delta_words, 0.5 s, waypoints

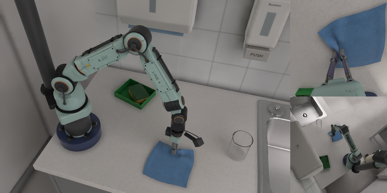R 113 813 554, 0 100 2, -38 2 -92, 6. Camera 839, 0 70 72, 100 -1 0

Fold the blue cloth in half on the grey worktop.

R left 14 up 38 near 33 tipaway 18 tipright 7 open 1
